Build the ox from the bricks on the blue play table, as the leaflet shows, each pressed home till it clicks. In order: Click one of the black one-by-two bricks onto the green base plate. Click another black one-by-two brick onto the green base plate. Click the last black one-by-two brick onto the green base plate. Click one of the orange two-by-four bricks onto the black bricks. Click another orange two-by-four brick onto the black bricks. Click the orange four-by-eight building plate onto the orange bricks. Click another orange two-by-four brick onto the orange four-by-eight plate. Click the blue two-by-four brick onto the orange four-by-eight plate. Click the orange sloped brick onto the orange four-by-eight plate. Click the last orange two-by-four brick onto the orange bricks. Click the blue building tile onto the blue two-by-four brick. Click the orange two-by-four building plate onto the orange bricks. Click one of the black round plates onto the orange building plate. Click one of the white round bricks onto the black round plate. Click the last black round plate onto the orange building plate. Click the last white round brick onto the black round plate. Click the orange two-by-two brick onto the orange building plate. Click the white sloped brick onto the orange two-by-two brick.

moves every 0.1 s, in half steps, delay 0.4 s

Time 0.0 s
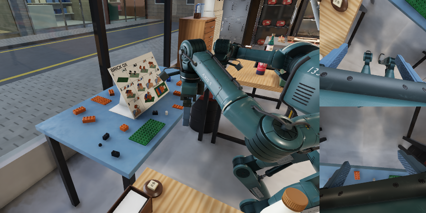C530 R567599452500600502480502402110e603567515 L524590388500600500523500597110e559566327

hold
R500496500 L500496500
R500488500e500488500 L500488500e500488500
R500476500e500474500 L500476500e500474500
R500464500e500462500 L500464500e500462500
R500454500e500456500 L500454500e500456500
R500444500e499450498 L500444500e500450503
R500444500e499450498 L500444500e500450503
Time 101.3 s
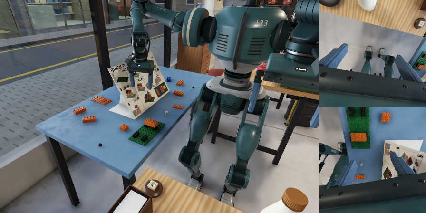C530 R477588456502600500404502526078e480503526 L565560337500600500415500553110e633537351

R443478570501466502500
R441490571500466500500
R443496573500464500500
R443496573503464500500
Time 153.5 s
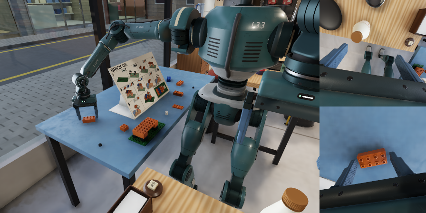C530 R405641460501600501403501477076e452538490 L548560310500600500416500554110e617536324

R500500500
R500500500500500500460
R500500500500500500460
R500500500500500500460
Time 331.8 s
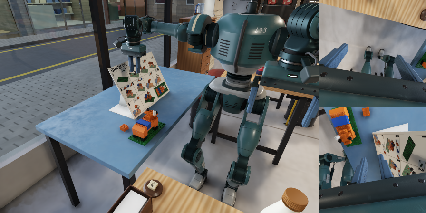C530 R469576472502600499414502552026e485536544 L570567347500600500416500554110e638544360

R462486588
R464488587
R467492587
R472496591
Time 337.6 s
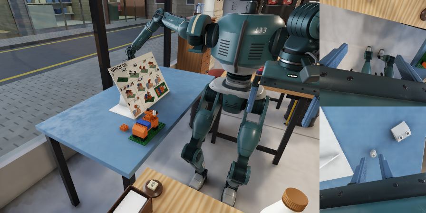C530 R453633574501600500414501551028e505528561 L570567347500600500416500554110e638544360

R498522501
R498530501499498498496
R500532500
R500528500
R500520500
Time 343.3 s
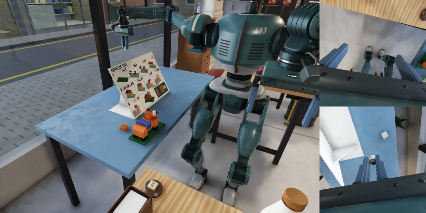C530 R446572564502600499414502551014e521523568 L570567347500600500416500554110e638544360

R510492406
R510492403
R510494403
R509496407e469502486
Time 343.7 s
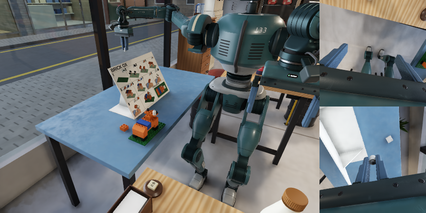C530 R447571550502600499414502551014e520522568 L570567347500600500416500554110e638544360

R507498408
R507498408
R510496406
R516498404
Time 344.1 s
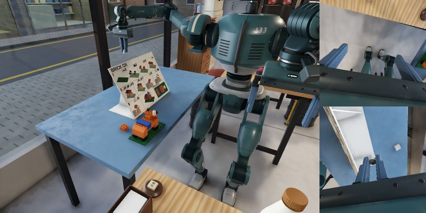C530 R450569530502600499414502551014e516521565 L570567347500600500416500554110e638544360

R520500403
R525504405e452516471
R529508407
R531512410
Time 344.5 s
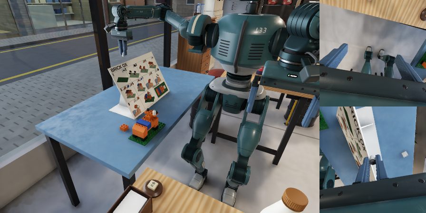C530 R452569510502600499414502551014e507521561 L570567347500600500416500554110e638544360

R531514410
R533514409
R534514407
R537516410
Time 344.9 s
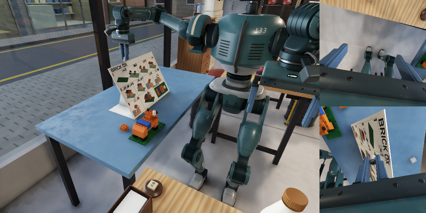C530 R458570491502600499414502551014e497525554 L570567347500600500416500554110e638544360

R538520412
R537530420
R536544429
R538558442500502500500
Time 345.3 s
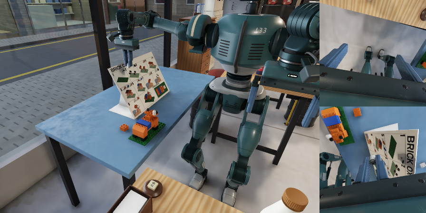C530 R465573471502600499414502551014e485532543 L570567347500600500416500554110e638544360

R542570450
R541578455e486530463
R538582460
R533580467
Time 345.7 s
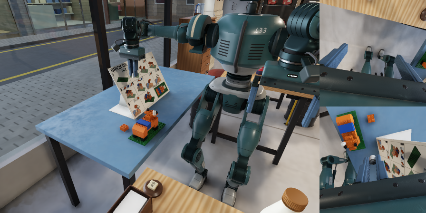C530 R473582456502600500414502552014e476543530 L570567347500600500416500554110e638544360

R529582475
R521574481500502500500
R513562490
R508546497
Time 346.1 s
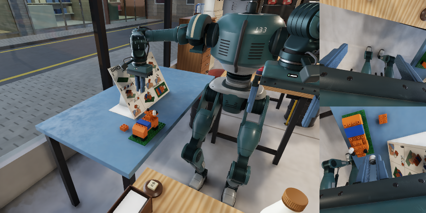C530 R481599448502600500415502552014e474550522 L570567347500600500416500554110e638544360

R506532501
R503516500
hold
hold
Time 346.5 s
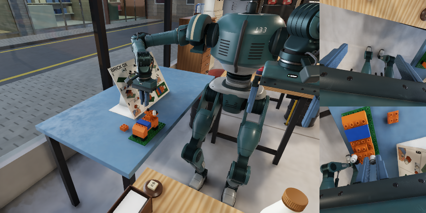C530 R484612445502600500415502553014e474556519 L570567347500600500416500554110e638544360

hold
R500500497
R502502496
hold
R502504499
R502504499
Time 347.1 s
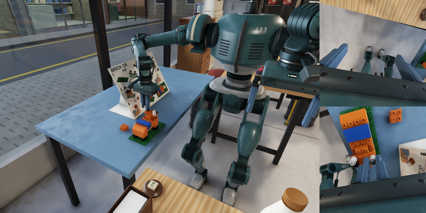C530 R484614445502600500415502553014e474557519 L570567347500600500416500554110e638544360

R502506499
R500506500
hold
R500504500
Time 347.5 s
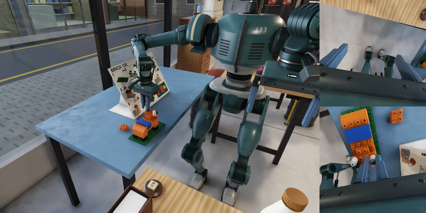C530 R485615445502600500415502553014e474557518 L570567347500600500416500554110e638544360

hold
hold
hold
R501502502
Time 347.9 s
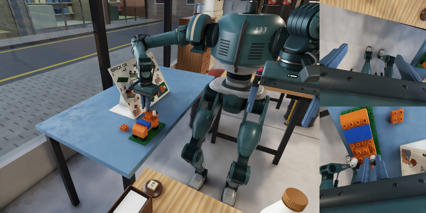C530 R485616445502600500415502553014e474558518 L570567347500600500416500554110e638544360

hold
hold
R500502500
hold
hold
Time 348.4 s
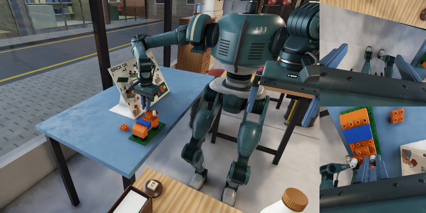C530 R485617445502600500415502553014e474558518 L570567347500600500416500554110e638544360

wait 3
R498502501
hold
R498504501
R499504498
R499506498
R499508498
R500510500
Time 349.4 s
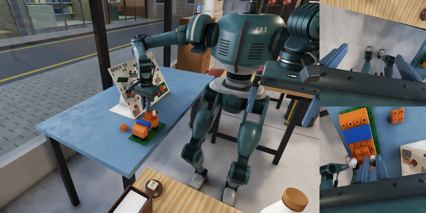C530 R485617445502600499415502553014e474558519 L570567347500600500416500554110e638544360

R500510500
hold
hold
R500506500
R500502500
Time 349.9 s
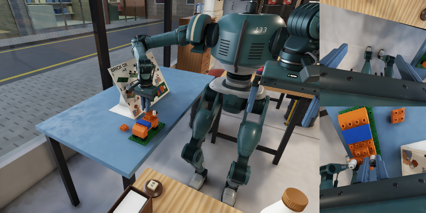C530 R485618445502600500415502553014e474558518 L570567347499600500416500554110e638544360

R500500500
R500498500
hold
hold
hold
R500500500
R500500500500500500515
R500500500500500500510
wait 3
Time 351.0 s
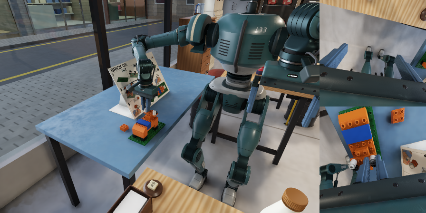C530 R485618445502600500415502553014e474558519 L570567347500600500416500554110e638544360

hold
R500488500
R499474498499504498503
R492460499499514498500
R486454498500522500503
R478466494500530500500
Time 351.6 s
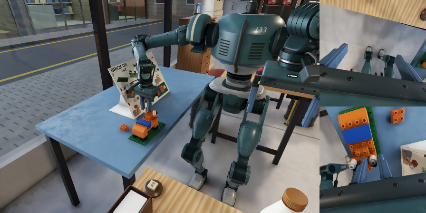C530 R485618445502600500415502553024e474558519 L570567347500600500416500554110e638544360

R474486493500534500503
R473496491500536500500
R474498493500536500500
R474500493500536500500
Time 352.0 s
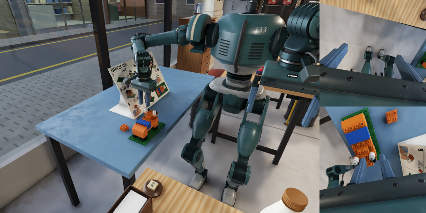C530 R482609444502600499424502564030e474555519 L570567347500600500416500554110e638544360

R474500493500536500505
R474500493500538500500
R474500493500538500503
R471500492500536500500
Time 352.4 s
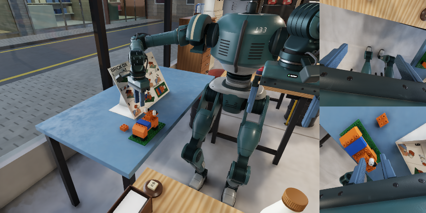C530 R476608442502600498443503582033e474556518 L570567347500600500416500554110e638544360

R471500492500536500500
R474502493500536500500
R477504493500536500500
R476508496500536500500
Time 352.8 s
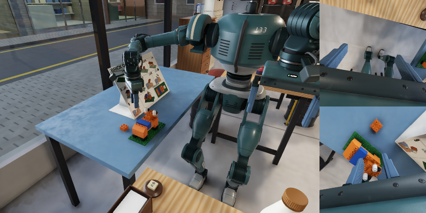C530 R471608441502600498465503593041e473557516 L570567347500600500416500554110e638544360

R479514499500536500506
R482522499500536500500
R483526501500536500500
R484528502500536500497
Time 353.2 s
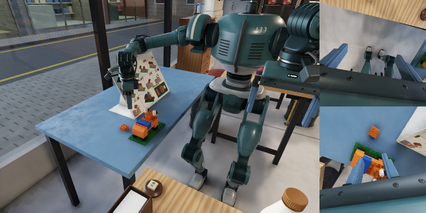C530 R465609439501600497494503600041e473558514 L570567347500600500416500554110e638544360

R482528504501536502500
R482528504501536502500
R482528504500536500500
R481536505500536500500
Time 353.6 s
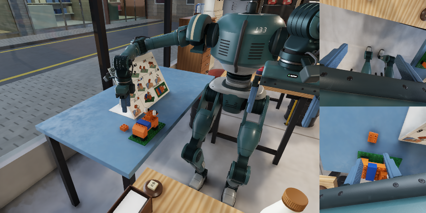C530 R461614439501600497520503598044e474560514 L570567347500600500416500554110e638544360

R481546505500534500500
R487556503500524500500
R491558502498514501500
R496546501e502508496
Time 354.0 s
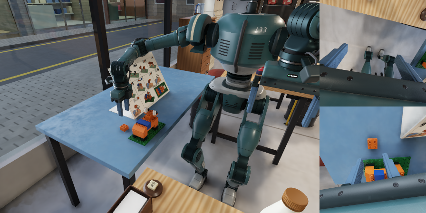C530 R457621440500600498545502589044e474562513 L570567347499600500416500554110e638544360

R500530500
R502514499500500500500
hold
hold
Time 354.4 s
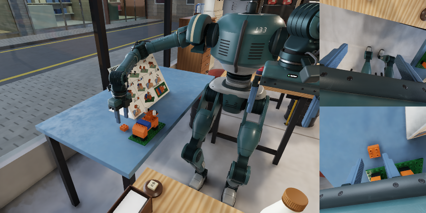C530 R455632440499600497556502583044e475566512 L570567347500600500416500554110e638544360

hold
R500506503500500500503
R501512502
R502522503500500500495
R502528503
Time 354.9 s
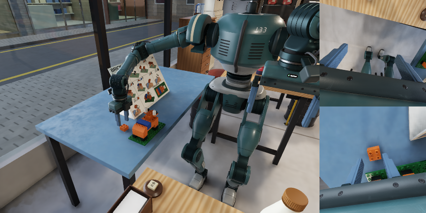C530 R456634440499600497556502583044e475566512 L570567347500600500416500554110e638544360

R502532503
R501528502
R501522502
R501514502
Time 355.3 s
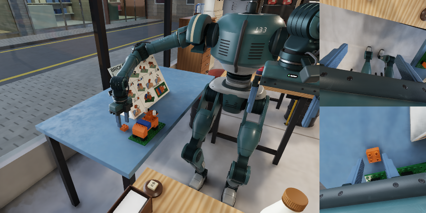C530 R456638441499600497556502583042e475567512 L570567347500600500416500554110e638544360

hold
hold
hold
R500500500501500502460
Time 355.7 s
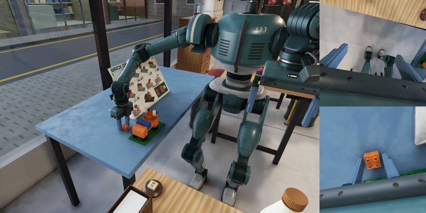C530 R456643441499600497556502583042e476569511 L570567347500600500416500554110e638544360

R500500500501500502460
R499500498500500500460
hold
hold
hold
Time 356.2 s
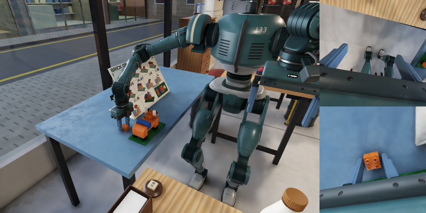C530 R456643441499600498556502583036e476569511 L570567347500600500416500554110e638544360

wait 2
R501486502
R503472500
R502452499
R503436500502500499500
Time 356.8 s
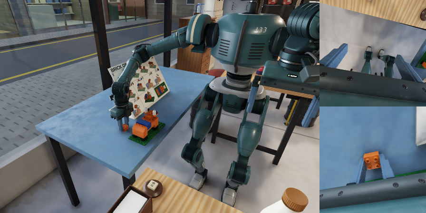C530 R456643441499600498556502583030e476569511 L570567347500600500416500554110e638544360

R506424501
R513420500502498499500
R520420500
R527422502502498499500
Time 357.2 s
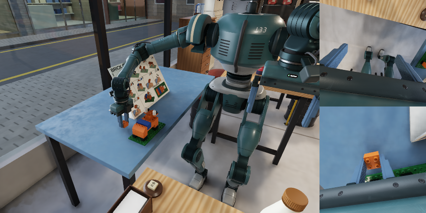C530 R456633441499600498556502583030e475566513 L570567347500600500416500554110e638544360

R537426502
R550434502500496500500
R564454504
R576474504
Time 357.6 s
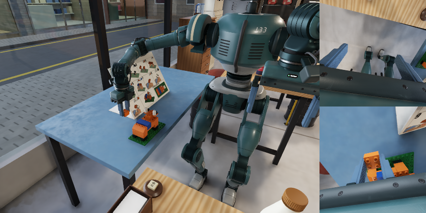C530 R460619441499600498555502583030e474561515 L570567347500600500416500554110e638544360

R583494506500498497500
R583508509
R570520509
R552526505500498500500
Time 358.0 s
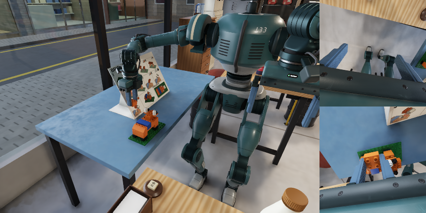C530 R471607442499600498554502584030e474557517 L570567347500600500416500554110e638544360

R532526503
R521522501
hold
hold
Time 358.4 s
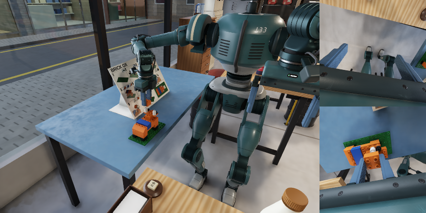C530 R488609443499600498553502585030e474558517 L570567347500600500416500554110e638544360

R500500500
hold
hold
hold
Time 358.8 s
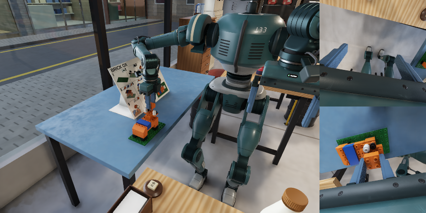C530 R491612444499600498552502585030e474560517 L570567347500600500416500554110e638544360

R500500497498500501500
R501502494
R502504496
R502504499
R500504500
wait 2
R500502500
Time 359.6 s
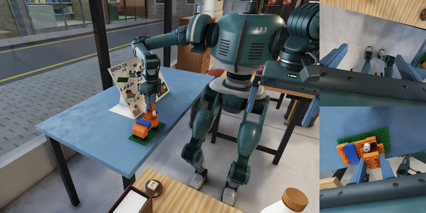C530 R491613443499600498552503585030e474560517 L570567347500600500416500554110e638544360

hold
hold
hold
hold
R497502500
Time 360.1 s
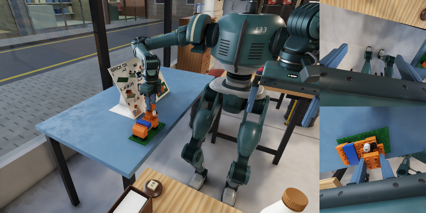C530 R491613443499600498552503585030e474560517 L570567347500600500416500554110e638544360

hold
R500504500
R501504502
R500504500
R500504500
R500502500
